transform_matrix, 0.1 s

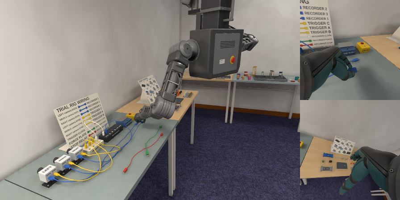R 399 -352 622, 0 0 -100, 100 0 0, 96, tips 15 -12 123, 21 106 124, 4 106 125, -13 107 122. L 438 264 69, 30 -49 -82, -88 -48 -3, 4, tips 16 -33 124, 16 -61 125, 6 -45 63, -10 -43 56. Base. Camera -694 1004 681, 77 -56 -30, -60 -80 -4
right matrix: 0.000 1.000 0.000 0.399 1.000 0.000 0.001 -0.352 0.001 0.000 -1.000 0.622; gripper: 0.096; thumb: 0.015 -0.012 0.123; index: 0.021 0.106 0.124; middle: 0.004 0.106 0.125; ring: -0.013 0.107 0.122
left matrix: 0.378 -0.876 0.299 0.438 -0.727 -0.481 -0.490 0.264 0.573 -0.032 -0.819 0.069; gripper: 0.004; thumb: 0.016 -0.033 0.124; index: 0.016 -0.061 0.125; middle: 0.006 -0.045 0.063; ring: -0.010 -0.043 0.056
base: 0.000 0.000 0.000

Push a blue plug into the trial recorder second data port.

right matrix: 0.000 1.000 0.000 0.399 1.000 0.000 0.000 -0.352 0.000 0.000 -1.000 0.622
left matrix: 0.418 -0.879 0.230 0.445 -0.798 -0.477 -0.368 0.284 0.433 -0.030 -0.901 0.103; gripper: 0.000; thumb: 0.017 -0.045 0.121; index: 0.018 -0.049 0.121; middle: 0.006 -0.045 0.062
